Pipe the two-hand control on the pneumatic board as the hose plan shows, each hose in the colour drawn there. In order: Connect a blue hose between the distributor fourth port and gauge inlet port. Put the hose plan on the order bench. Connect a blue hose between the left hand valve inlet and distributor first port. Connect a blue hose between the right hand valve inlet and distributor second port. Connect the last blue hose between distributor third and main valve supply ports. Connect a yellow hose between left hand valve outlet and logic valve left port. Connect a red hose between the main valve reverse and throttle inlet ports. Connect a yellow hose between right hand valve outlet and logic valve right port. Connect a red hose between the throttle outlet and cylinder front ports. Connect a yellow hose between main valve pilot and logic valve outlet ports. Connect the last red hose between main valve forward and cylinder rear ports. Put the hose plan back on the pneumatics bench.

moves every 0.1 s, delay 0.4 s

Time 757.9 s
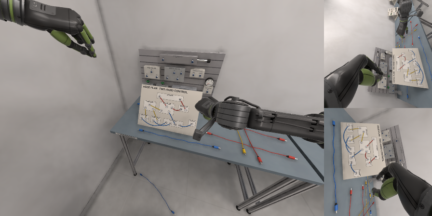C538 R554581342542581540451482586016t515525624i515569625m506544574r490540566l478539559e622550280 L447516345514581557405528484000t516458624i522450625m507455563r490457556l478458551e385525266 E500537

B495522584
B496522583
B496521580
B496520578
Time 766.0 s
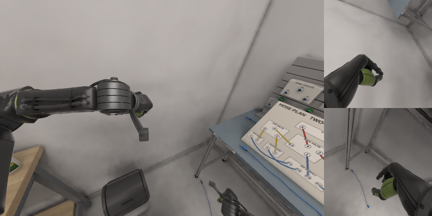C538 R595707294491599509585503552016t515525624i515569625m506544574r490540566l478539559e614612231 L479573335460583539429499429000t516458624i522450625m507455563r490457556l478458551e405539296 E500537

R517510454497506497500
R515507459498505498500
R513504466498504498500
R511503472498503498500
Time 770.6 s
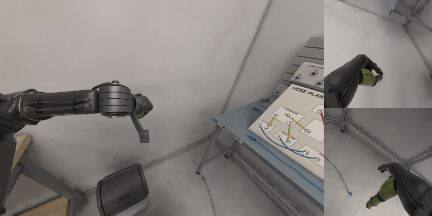C538 R614722249500600501595500532096t515488623i524606624m506606625r490540566l478539559e611610208 L479575336460583539429499429000t516458624i522450625m507455563r490457556l478458551e405542297 E500537

R499518500e501520500 L499519500e500520500
R500520500e500521500 L499521500e500521500
R500521500e500522500 L499521500e500521500
R500521500e499522500 L499522501e500522500
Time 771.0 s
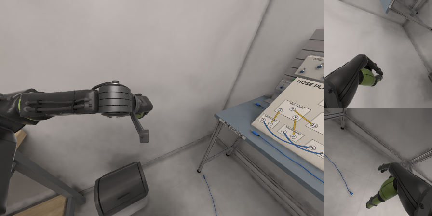C538 R614722249500600501595500532096t515488623i524606624m506606625r490540566l478539559e611609208 L479575335460583539429499429000t516458624i522450625m507455563r490457556l478458551e405541297 E500537

R499520500e500521500 L499521501e500521500
R499519500e500521500 L499520500e500520500
R500518500e501520500 L499519500e500520500
R500520500e500521500 L499520500e500521500
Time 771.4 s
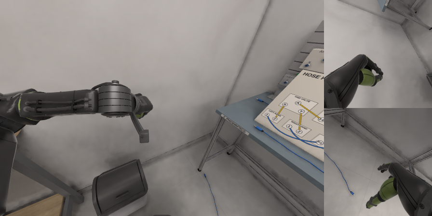C538 R614722249500600501595500532096t515488623i524606624m506606625r490540566l478539559e611609208 L479575335460583539429499429000t516458624i522450625m507455563r490457556l478458551e405541297 E500537

R500520500e500521501 L499520501e500520500
R499520501e499521501 L500521501e500520500
R500518500e500520500 L500519501e500519500
R500519500e500521500 L499520500e500521500
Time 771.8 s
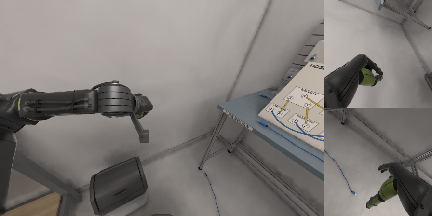C538 R614722249500600501595500532096t515488623i524606624m506606625r490540566l478539559e612610208 L479575335460583539429499429000t516458624i522450625m507455563r490457556l478458551e405542297 E500537

R500519500e500521500 L499520500e500521500
R500520500e500521500 L499520500e500521500
R499520500e500521500 L499521501e500521500
R499520500e500521500 L499521501e500521500
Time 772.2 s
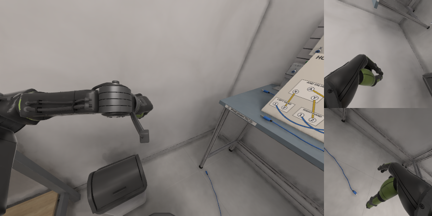C538 R614722249500600501595500532096t515488623i524606624m506606625r490540566l478539559e611610208 L479575336460583539429499429000t516458624i522450625m507455563r490457556l478458551e405542297 E500537

R500520501e500521500 L499521501e500520500
R500520501e500521500 L500520500e500520500
R500520500e500521500 L500520500e500521500
R500520500e500521500 L499521501e500521500
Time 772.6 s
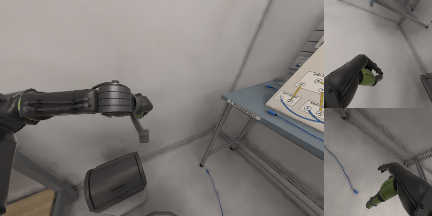C538 R614722249500600501595500532096t515488623i524606624m506606625r490540566l478539559e612609208 L479574335460583539429499429000t516458624i522450625m507455563r490457556l478458551e405541297 E500537

R500518500e501519500 L499519501e500520500
R500515500e503517500 L499516501e500518499
R500511500e504514499 L499512500e500515499
R500508500 L499508501
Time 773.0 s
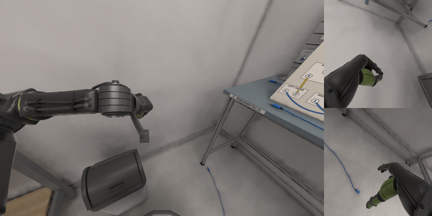C537 R614722249500600501595500532096t515488623i524606624m506606625r490540566l478539559e611609208 L479574335460583539429499429000t516458624i522450625m507455563r490457556l478458551e405541297 E500537

R499504500e500506500 L500505501e500506500
hold
L499502500500500500500
hold
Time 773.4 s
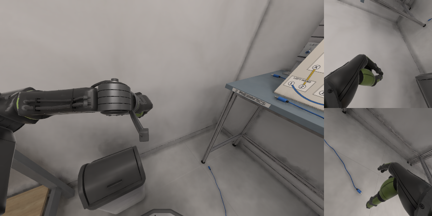C538 R614720249500600501595500532096t515488623i524606624m506606625r490540566l478539559e613608208 L479573335460583539429499429000t516458624i522450625m507455563r490457556l478458551e405540297 E500537

hold
hold
R500501501 L500502501
R500506500e500507501 L500506501e500506500
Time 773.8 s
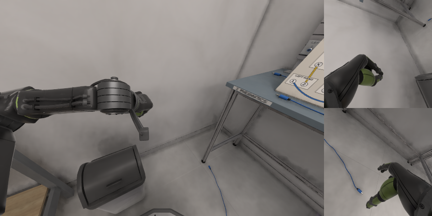C538 R614720249500600501595500532096t515488623i524606624m506606625r490540566l478539559e613608207 L479573336460583539429499429000t516458624i522450625m507455563r490457556l478458551e405540297 E500537

R500514500e500515500 L499514501e500514500
R500521500e499522500 L499521501e499521500
R500525500e497525501 L499526501e499525500
R499524501e497524501 L500526500e500524500
R499521501e499522500 L499522500e500521500
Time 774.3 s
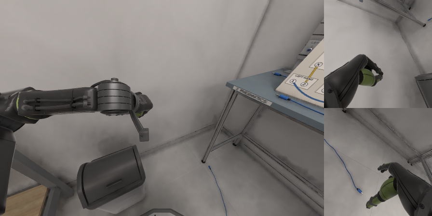C537 R614721249500600501595500532096t515488623i524606624m506606625r490540566l478539559e613608208 L479573336460583539429499429000t516458624i522450625m507455563r490457556l478458551e405540297 E500537

R500520500e500521500 L499520501e500520500
R501520499e500521500 L499520501e500521500
R500520500e500521500 L500521501e500521500
R500519500e501520500 L500520501e500520500
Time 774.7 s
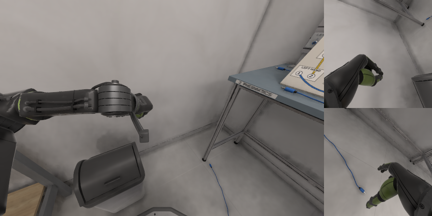C537 R614722249500600501595500532096t515488623i524606624m506606625r490540566l478539559e612609208 L479575336460583539429499429000t516458624i522450625m507455563r490457556l478458551e405541297 E500537

R500515500e503518500 L499517501e500518499
R500509500e504511499 L499509501e500513499
hold
L500500500
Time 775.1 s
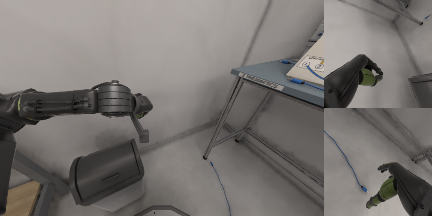C537 R614722249500600501595500532096t515488623i524606624m506606625r490540566l478539559e612610208 L479574336459583539429499429000t516458624i522450625m507455563r490457556l478458551e405542297 E500537

hold
hold
hold
R500502500499502500500t500502501i500496502m500498501
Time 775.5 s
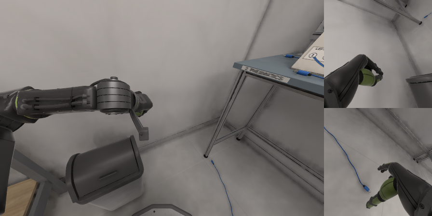C537 R614720249500600502595500532096t515488623i524606624m506606625r490540566l478539559e613608208 L479572336459583539429499429000t516458624i522450625m507455563r490457556l478458551e405540297 E500537

R500506500499503500500t500507502i499492502m500496501r500500498l500501499
R500511500500504500500t500510501i500491501m500489500r501500500l500500501
R500514499500504500500t500510501i500489500m500489500
R500516499500505500500t500510500i500490500m500489500r500500501
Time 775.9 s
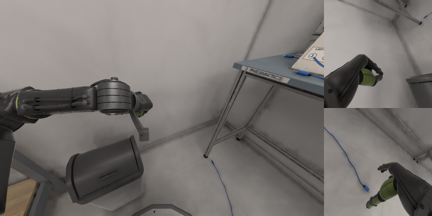C537 R614720249500600501595500532096t515488623i524606624m506606625r490540566l478539559e613608208 L479573335459583539429499429000t516458624i522450625m507455563r490457556l478458551e405540297 E500537

R500517499500506499500i500489500m500488500
R499518498500506499500i500489500m500489500
R499517499500506500500t500503498i500490500m500488500
R500516499499506500500t500508500i500489500m500488500
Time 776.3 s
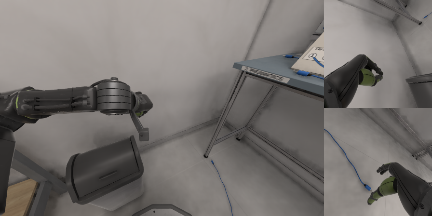C537 R614726248499600501596500526082t515497625i524593625m506595626r491540566l478539560e609612208 L479573335460583539429499429000t516458624i522450625m507455563r490457556l478458551e405540297 E500537

R500514499499505500500t500511500i500488500m500488500
R500511499500504500500t500511500i500493500m500489500
R500507499t500510500i500494500m500494500
R500503500t500510500m500496500
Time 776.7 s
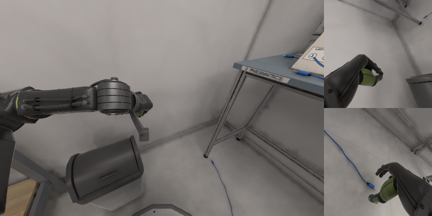C537 R614733248500600501598500517061t515505625i524580626m506581626r490540566l478539560e603618210 L479573335460583539429499429000t516458624i522450625m507455563r490457556l478458551e405540297 E500537

Rt500500499m500498499
Rt500505499i500496499m500496499r500500499l501501499
R500499500500501500500t500502500i500499500m500499500r500500501
Rt500508499i500497499m500498499r500500499
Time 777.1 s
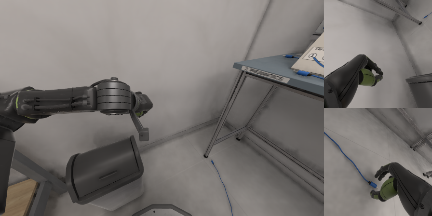C537 R614738248500600501599500513037t515518625i524570626m506569626r490540566l478539560e598621213 L479573335460583539429499429000t516458624i522450625m507455563r490457556l478458551e405540297 E500537

R500500500t500512498i499495499m500496499r500500497l500500497
R500501500t499502500i500501500m500502500r499500500l500499500
R500501500r500500501
R500502499l500500502
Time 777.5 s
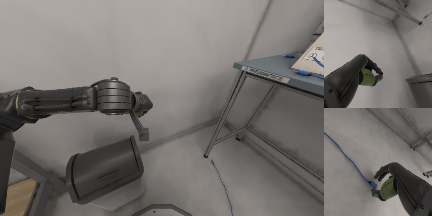C537 R614738248500600501599500512030t515522624i524567625m506566625r490540566l479539559e598622213 L479573335460583539429499429000t516458624i522450625m507455563r490457556l478458551e405540297 E500537

R501504499l500500501
R501504500
R500504500
R500504500
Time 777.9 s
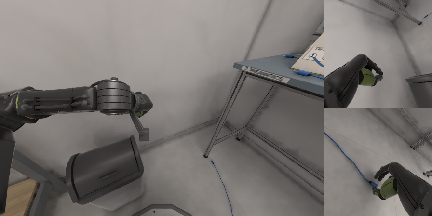C537 R614739247500600501599500512026t515527624i524567625m506568625r490540566l479539559e597622213 L479573335460583539429499429000t516458624i522450625m507455563r490457556l478458551e405540297 E500537

R500505500
R500504500
R500504500
R500504500
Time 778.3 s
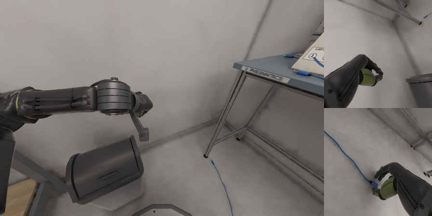C537 R614741247500600501599500512028t515525624i524568625m506568625r490540566l479539560e596623214 L479573335460583539429499429000t516458624i522450625m507455563r490457556l478458551e405540297 E500537

R500503500
R500502500
R500499500t501500500
hold
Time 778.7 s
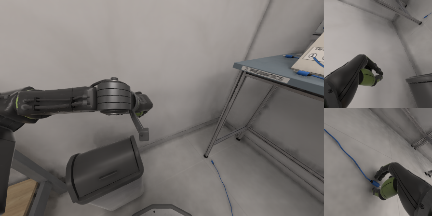C537 R614743247500600501599500512028t515525624i524568625m506568625r490540566l479539560e594625216 L479573335460583539429499429000t516458624i522450625m507455563r490457556l478458551e405540297 E500537

hold
hold
hold
hold
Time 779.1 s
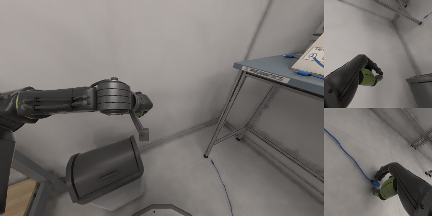C537 R614743247499600501599500512028t515525624i524568625m506568625r490540566l479539560e594625216 L479573335460583539429499429000t516458624i522450625m507455563r490457556l478458551e405540297 E500537

Rt500504500i500495500m500496500
hold
Rt500504500i500495500m500495500
Rt500504500i500495500m500496500
Ri500495500m500496500
Rt500503500i500495500m500495500
R500500500t499504500i500494500m500495500
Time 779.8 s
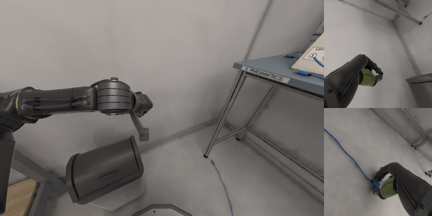C537 R614743247500600501599500512021t515528624i524564625m506565625r490540566l479539560e593625216 L479573335460583539429499429000t516458624i522450625m507455563r490457556l478458551e405540297 E500537

Ri500494500m500495500
Rt500499500i500497500m500495500
Rt500503499i499497499m500499499
Rt501509497i499496498m500498498r500500498l500500498
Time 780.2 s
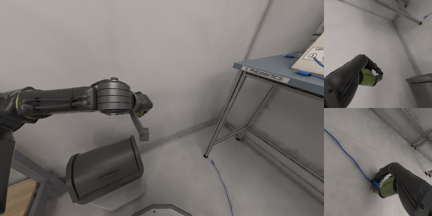C537 R614743247500600501599500512013t516532624i524559626m506560625r490540566l479539560e594625216 L479573335460583539429499429000t516458624i522450625m507455563r490457556l478458551e405540297 E500537

Rt501514496i499495498m500497498r500500497l501500497
Ri499494497m500496498
Ri498493498m499495498r500500497l501501497
Rt501511497r500500497
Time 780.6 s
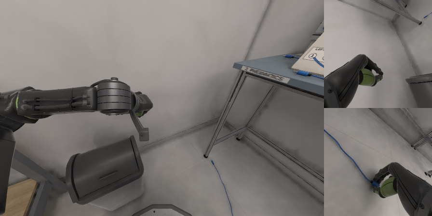C537 R615743247500600501599500512011t515531625i524557626m506557626r490540566l479539560e594625216 L479573335460583539429499429000t516458624i522450625m507455563r490457556l478458551e405540297 E500537

Rl501500498
Ri499493497m500495498r500500497l500500498
R500499500
R500496500r500501497l500500498
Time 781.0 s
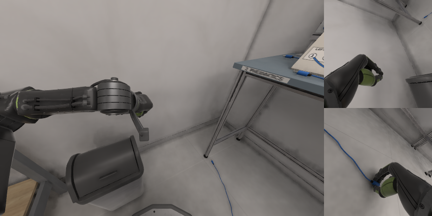C537 R614743247500600501599500512009t515534624i524557626m506558625r490540563l479539557e594625216 L479573335460583539429499429000t516458624i522450625m507455563r490457556l478458551e405540297 E500537

R500492500
R500490499i499494498r500501498l500501498
R500490499
R501490500
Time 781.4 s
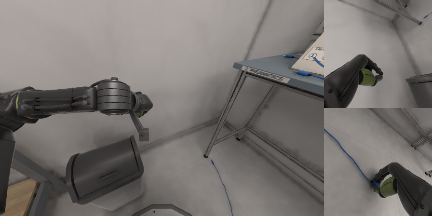C537 R614743247500600501599500512009t515533624i524557625m506558625r490540559l479540554e594625216 L479573335460583539429499429000t516458624i522450625m507455563r490457556l478458551e405540297 E500537

R500491501r499501499l500501499
hold
R500498500
R500499500r500502499
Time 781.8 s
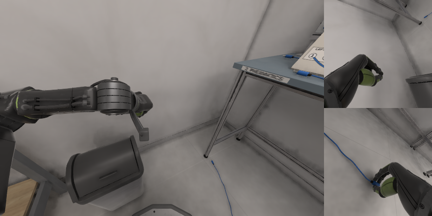C537 R614739247500600501599500512009t515533624i524557625m506558625r490541557l479540552e596623214 L479573335460583539429499429000t516458624i522450625m507455563r490457556l478458551e405540297 E500537

hold
hold
hold
hold
R501500500
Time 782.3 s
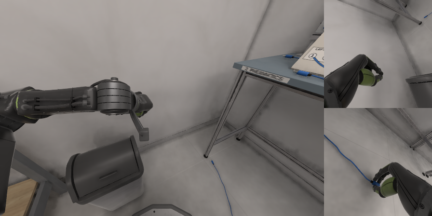C537 R614737247500600501599500512009t515533624i524557625m506558625r490543556l478541551e598621212 L479573335460583539429499429000t516458624i522450625m507455563r490457556l478458551e405540297 E500537

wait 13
Rt503512497
hold
hold
hold
hold
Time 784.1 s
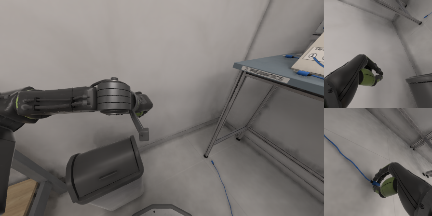C537 R614737247500600501599500512009t515533624i524557625m506558625r490543556l478541551e598621212 L479573335460583539429499429000t516458624i522450625m507455563r490457556l478458551e405540297 E500537

hold
hold
hold
hold
hold
